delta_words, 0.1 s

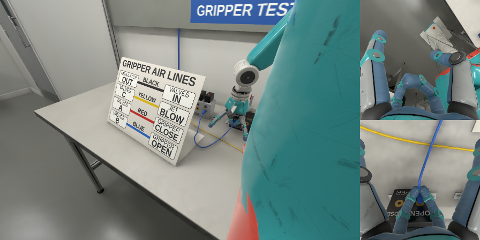R 215 359 476, 4 100 7, -18 -6 98, 89, tips 0 -95 109, 95 0 109, 0 7 123, -9 0 124. L -311 -192 57, 0 100 0, 54 0 84, 50, tips 0 32 123, 73 0 123, 0 -32 123, 17 0 79. Base. Head -57 35. Camera 411, 0 58 82, 100 0 0

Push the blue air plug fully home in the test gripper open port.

R right 7 up 1 away 10 tipright 1 close 15t500499499i500500501m500492495r511500494 L right 1 away 1 tipaway 0 close 1t500500500m500500500r500500500 B500500500
